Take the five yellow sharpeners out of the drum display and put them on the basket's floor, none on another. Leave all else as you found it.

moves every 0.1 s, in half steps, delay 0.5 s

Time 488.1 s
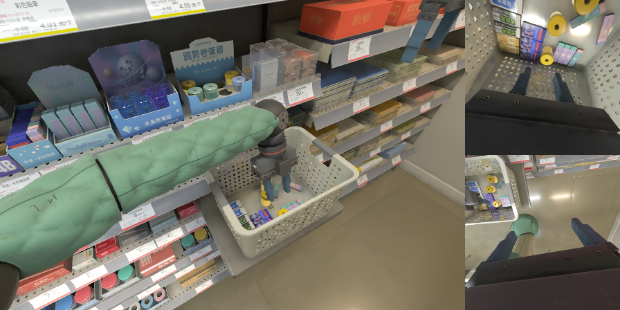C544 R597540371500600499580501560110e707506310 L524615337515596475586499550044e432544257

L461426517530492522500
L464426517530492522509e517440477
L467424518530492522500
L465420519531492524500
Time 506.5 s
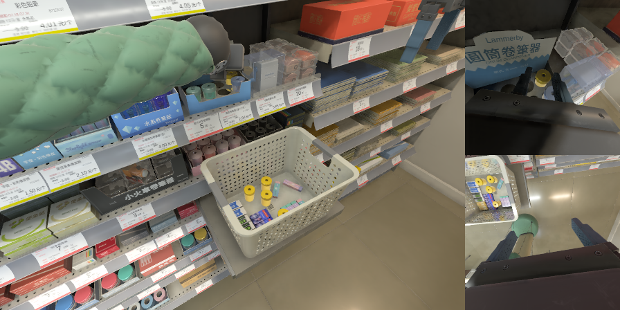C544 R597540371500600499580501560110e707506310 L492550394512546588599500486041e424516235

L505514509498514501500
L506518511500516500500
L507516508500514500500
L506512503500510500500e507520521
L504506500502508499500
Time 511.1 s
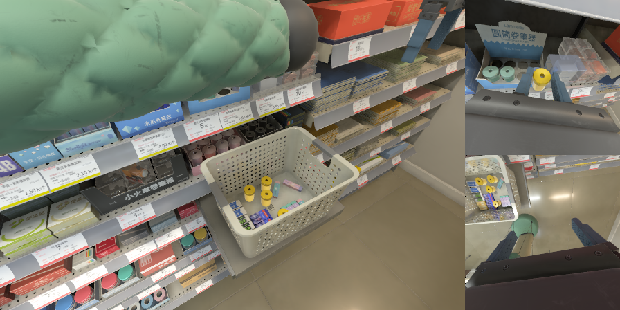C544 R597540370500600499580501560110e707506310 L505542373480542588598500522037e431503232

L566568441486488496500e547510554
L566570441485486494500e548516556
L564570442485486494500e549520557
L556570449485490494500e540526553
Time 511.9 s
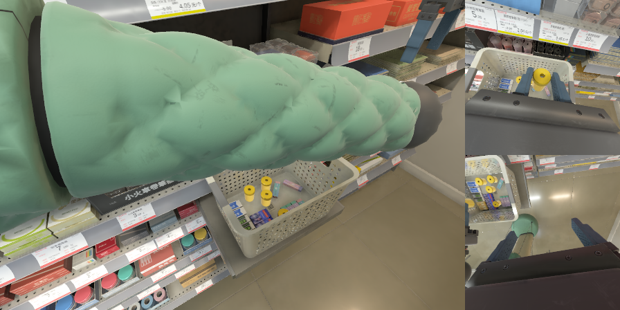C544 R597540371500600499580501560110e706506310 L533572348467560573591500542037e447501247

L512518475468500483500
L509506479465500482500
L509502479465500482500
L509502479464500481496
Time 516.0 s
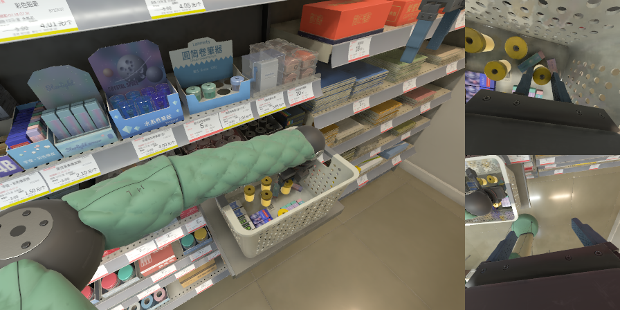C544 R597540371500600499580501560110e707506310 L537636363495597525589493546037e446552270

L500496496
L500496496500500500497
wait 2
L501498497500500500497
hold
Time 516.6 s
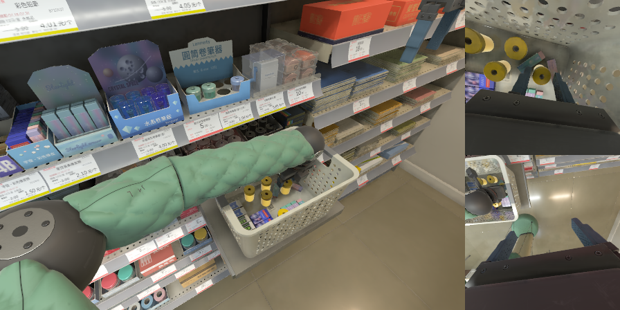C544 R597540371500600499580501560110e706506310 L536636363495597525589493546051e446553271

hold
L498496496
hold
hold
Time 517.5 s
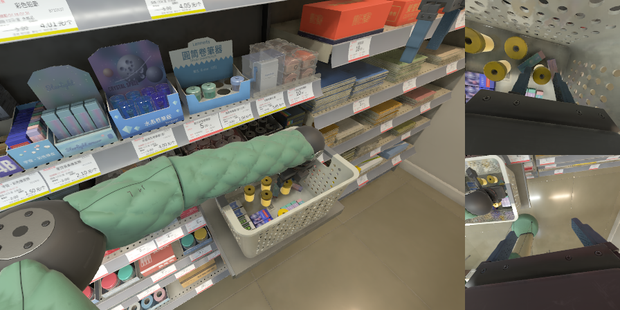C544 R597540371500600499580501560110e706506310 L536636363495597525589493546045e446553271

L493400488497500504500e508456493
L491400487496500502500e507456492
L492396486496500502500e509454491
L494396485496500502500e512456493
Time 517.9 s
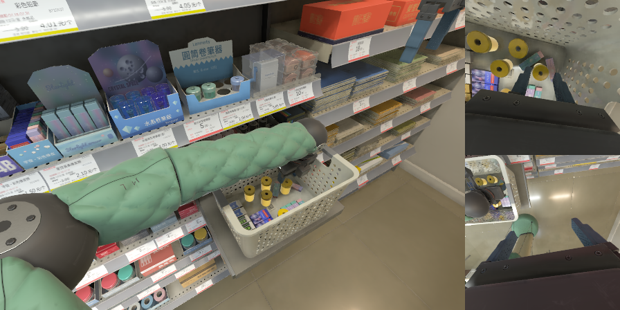C544 R597540371500600499580501560110e707506310 L537629363495597525589493546045e446548270

L497398486496500502500e515458494
L496400484496500502500e515460494
L495402482497500504500e515464494
L496412484497500504500e516468496
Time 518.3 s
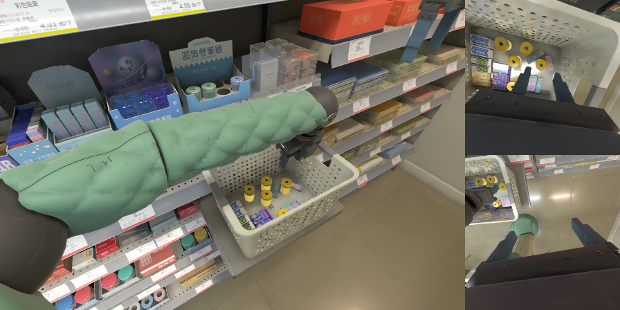C544 R597540371500600499580501560110e707506310 L535608361493597523589495546045e445538266

L496432488496500502500e516478500
L498456492e514488504
L499478494
L500492496
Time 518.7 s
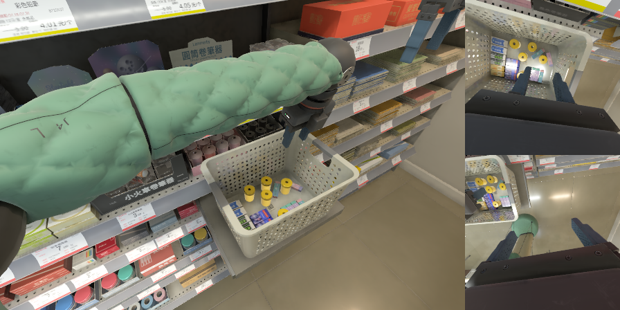C544 R597540371500600499580501560110e707506310 L535586358492597521589498546045e446526262

hold
hold
hold
hold
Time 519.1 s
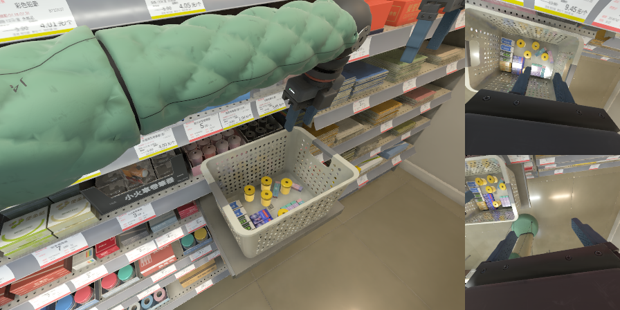C544 R597540371500600499580501560110e706506310 L534573356491598519589500546045e447519260

hold
hold
hold
hold
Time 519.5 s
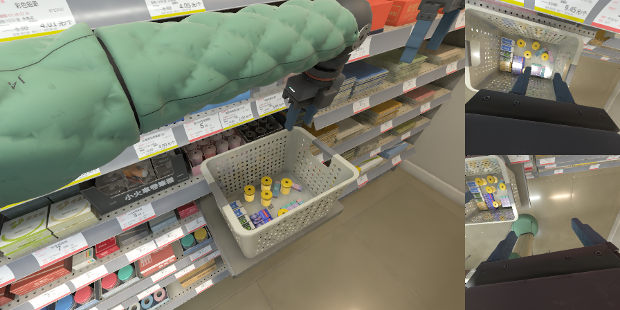C544 R597540371500600499580501560110e706506310 L534573356490598519589500546045e448519260

hold
hold
hold
hold
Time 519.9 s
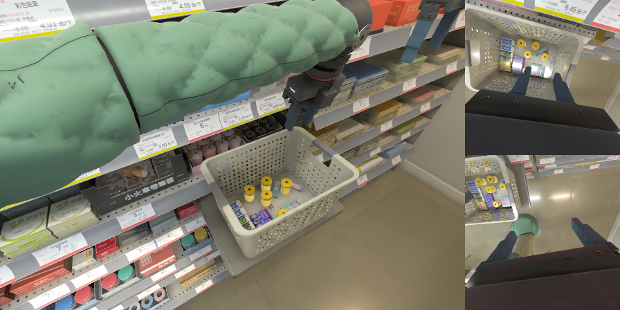C544 R597540371500600499580501560110e707506310 L534573356490598519589500546045e448519260

done
